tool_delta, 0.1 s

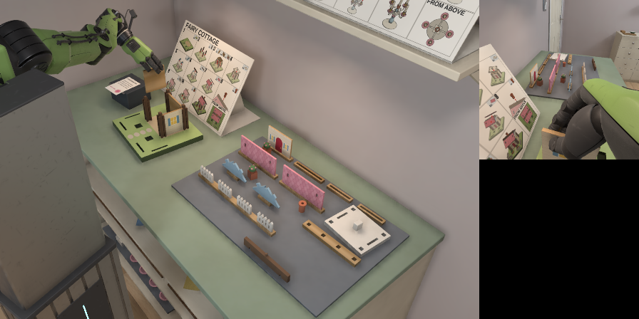R -279 819 1475, 45 86 23, 54 -5 -84, 1, tips 14 37 124, 23 53 125, 6 52 125, -10 43 56. Base. Camera 1859, 1 64 77, 100 -1 0

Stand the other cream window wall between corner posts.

R499501501500499499499t500515494i499493497m500492496r500500500 B500500500
